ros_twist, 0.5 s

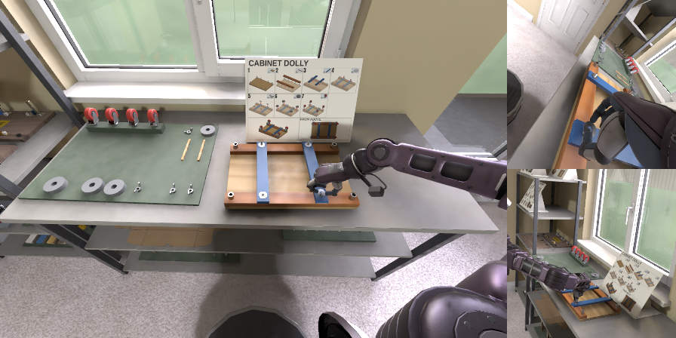R 399 -297 61, -1 0 -100, 51 86 0, 10, tips 14 23 91, 15 53 92, 6 37 54, -9 35 48, -18 35 44. Base. Head -15 49. Camera 126 -23 554, 63 -17 -75, -26 -97 0

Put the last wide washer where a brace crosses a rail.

twist: {linear: {x: 0.001, y: -0.004, z: -0.001}, angular: {x: 0.00, y: 0.00, z: 0.00}}
gripper: {position: 0.000}
thumb: {thumb_x: 0.000, thumb_y: 0.000, thumb_z: 0.000}
index: {index_x: 0.000, index_y: 0.000, index_z: 0.000}
middle: {middle_x: 0.000, middle_y: 0.000, middle_z: 0.000}
ring: {ring_x: 0.000, ring_y: 0.000, ring_z: 0.000}
little: {little_x: 0.000, little_y: 0.000, little_z: 0.000}
cmd_vel: {linear: {x: 0.000, y: 0.000}, angular: {z: 0.000}}
head: {pan: 0.00, tilt: 0.00}
